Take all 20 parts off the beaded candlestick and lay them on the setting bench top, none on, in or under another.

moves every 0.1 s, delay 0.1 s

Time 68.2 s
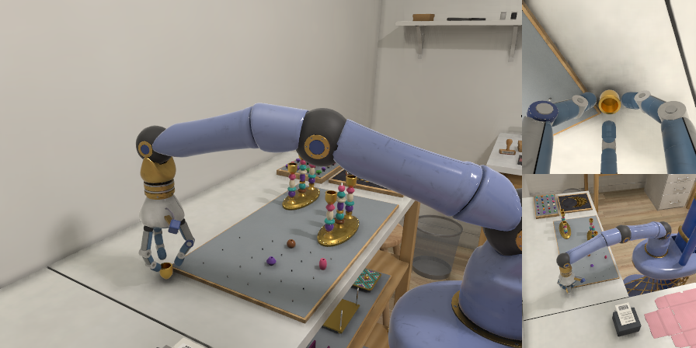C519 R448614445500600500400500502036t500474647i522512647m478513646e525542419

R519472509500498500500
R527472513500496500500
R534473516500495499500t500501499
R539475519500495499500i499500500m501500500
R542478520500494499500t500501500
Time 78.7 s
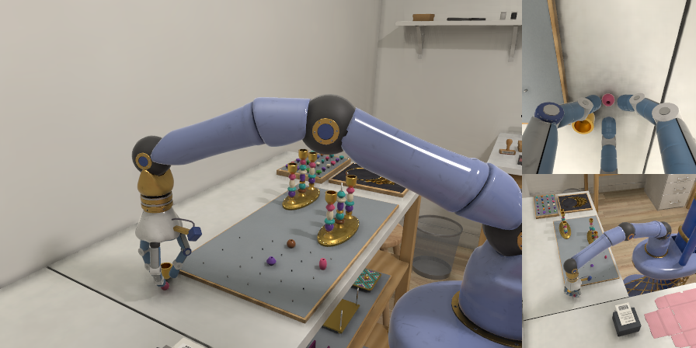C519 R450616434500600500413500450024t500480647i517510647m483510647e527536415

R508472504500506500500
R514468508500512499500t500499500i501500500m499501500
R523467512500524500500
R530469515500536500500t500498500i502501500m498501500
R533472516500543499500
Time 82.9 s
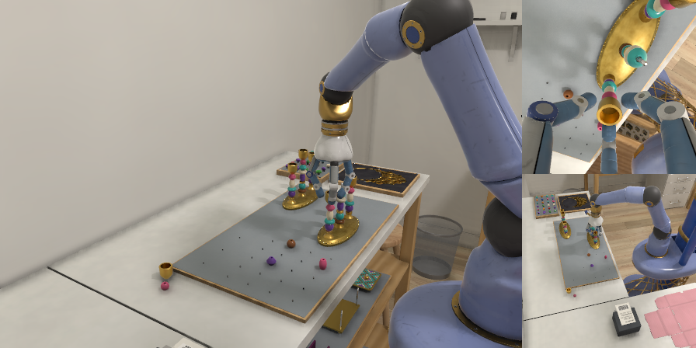C519 R540593481500600500583500445033t500476647i521512647m479512647e562498410

Rt500505500i495497500m505497500
Rt500505500i499500500m505497500
Rt500503499i495497498m504498498
Rt500507496i489494494m510494494
R500501500500498500500t500508495i487493493m511493493
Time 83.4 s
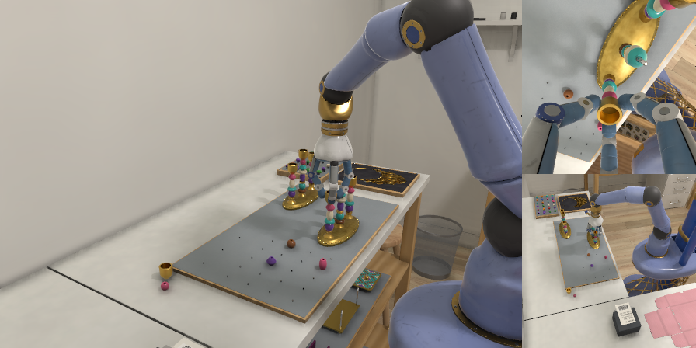C519 R540593481500600500583500445025t500480647i518510647m483510647e563498410

R500500500500489500500t500508496i488493494
R500500500500478500500i489493495
R499500500500464500500m511495495
R499499500500454500500i491491495m512497495
R500499500500449500500
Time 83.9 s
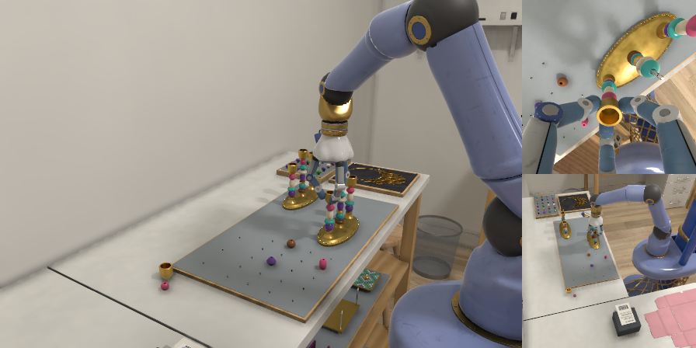C519 R540593481501600500598499483023t500481646i515513646m482507646e565497411

R500500500500448501500i493488495m513499495
R500499500500448501500m514500495
R500499500500448500500i493487495
R499500501500447500500
R499500501500448500500t500508496i491487493m515499494
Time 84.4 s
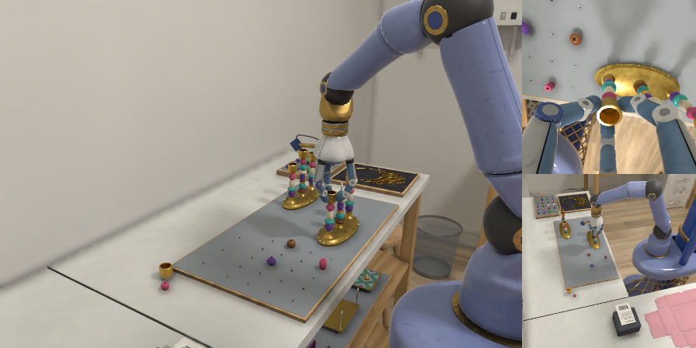C519 R540593481500600500570500571023t500481646i516511647m483508646e571495415

R499500501500448500500t500510496i489487492m516498493
R499500501500448500500t500511495i487486491m517497492
R499499500500448500500i488486492
R499500500500448500500
R499500500499447500500m517497493
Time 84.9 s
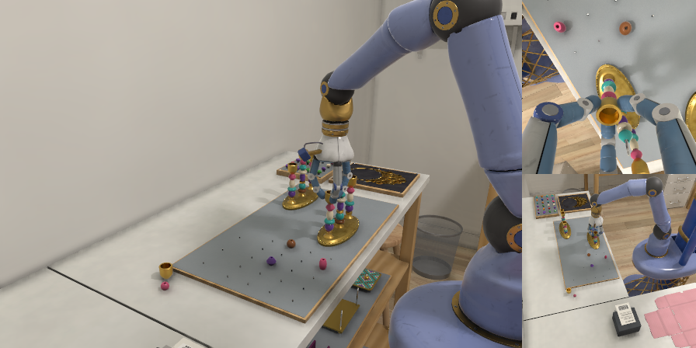C519 R540593481500600501481499598022t500481646i516510646m483508646e575494417

R499499500500448500500
R499500500500448500500
R499500499500448500500
R499500499500448500500
R499500499500448500500
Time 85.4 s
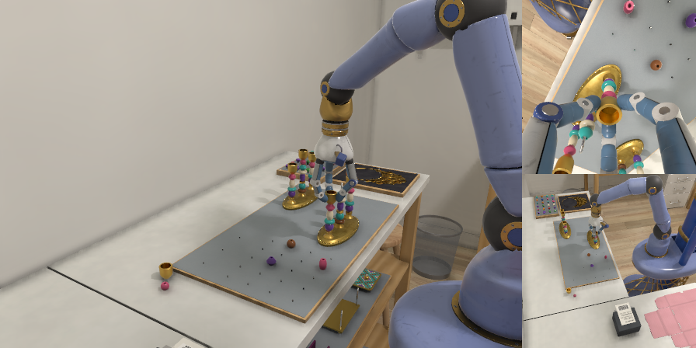C519 R540593482500600501408500540022t500481646i517509646m484509646e578493419

R499500499500447499500
R500500499500448499500
R500500499500448500500i486488492m514497494
R500500499500448500500e501500500
R500500499500448500500
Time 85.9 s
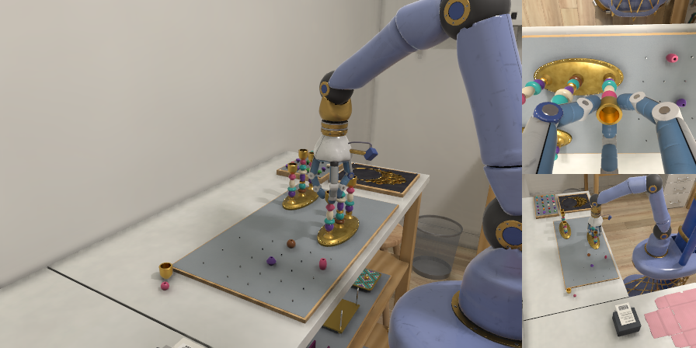C519 R540593481500600501416500446022t500481646i518509647m485509646e580493421

R500500499500448500500
R501500500500448500500
R501500500500450500500
R501500500500459500500
R501500500500471500500i485489492m513495494
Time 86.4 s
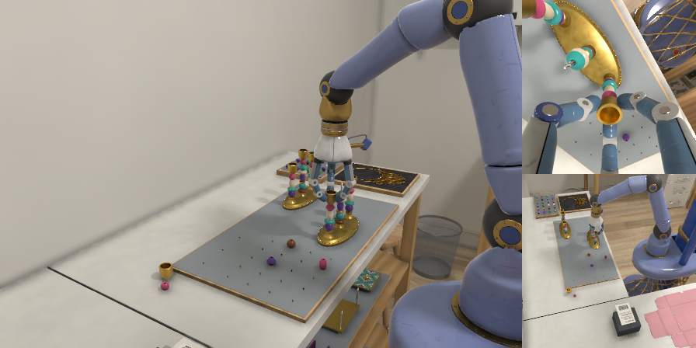C519 R540593481499600500495500400023t500481646i518509647m485510646e582493422

R501500500500484500500
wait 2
Rt500509496i489491494m510496495
Rt500503499i496497499m504499499
Rt500499500i501500500m499500500
Rt500499500i501500500m499501500
Rt500498500i502501500m499501500
Rt500498500i502501500m499501500
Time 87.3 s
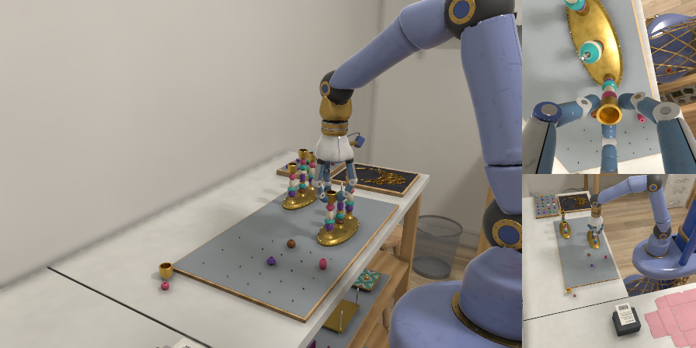C519 R540593481499600500515500401026t500479646i519510647m483510647e582493422

Rt500497500i503501500m498502500
Rt500498500
hold
Ri500501500m498501500
R500499500500501500500t500499500m498501500
R500499500500507500500
R500499500500514500500
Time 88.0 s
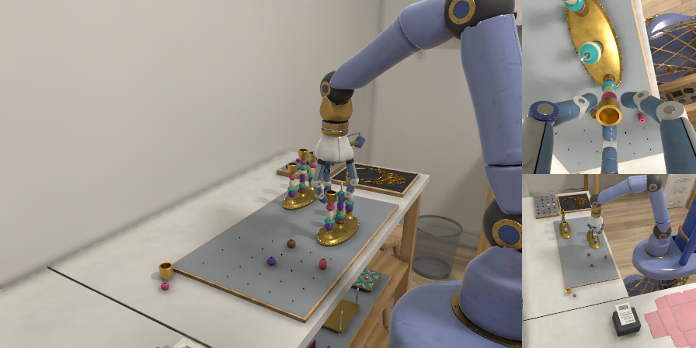C519 R540593481499600500514500401033t500476646i522512647m480513647e582493422

R500500500500520500500m499500500
R499500500500527500500
R499500500500538500500
R500500500500549500500
R500500500500554500500
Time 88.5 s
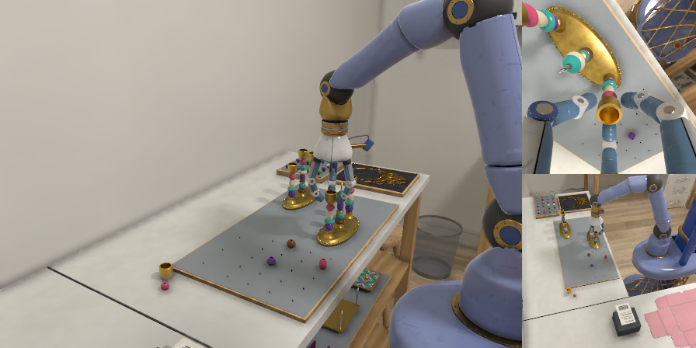C519 R540593481499600500469500405034t500475646i522512647m478513647e582493422

R500500500500554500500
R500500500500554500500
R500500500500555500500
R500499500500555500500
R500499500500555500500
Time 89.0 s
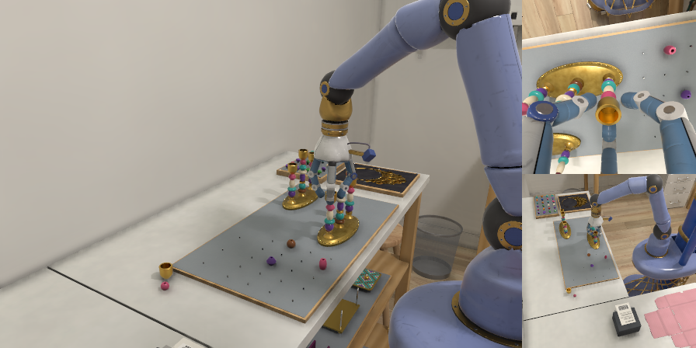C519 R540593481500600501403500476034t500475646i522512647m478513647e579493420

R500500500500555500500
R500500501500555500500
R500500501500554500500
R500500500500554501500
R500500499500554501500e492501494
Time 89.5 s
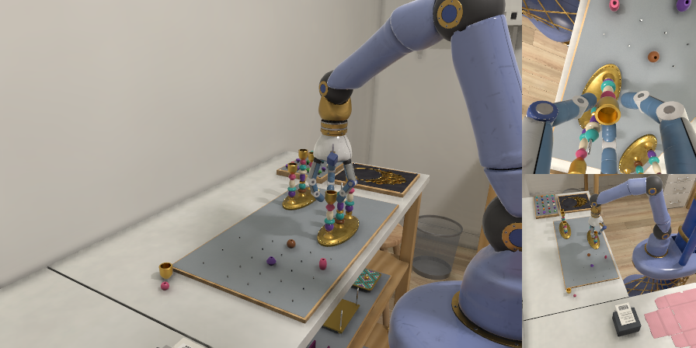C519 R540593482501600501429500571034t500475646i522512647m478513647e577494419

R501500500500555500500
R500500500500555500500
R500500500500555500500
R500500499500554500500
R500500500500554500500
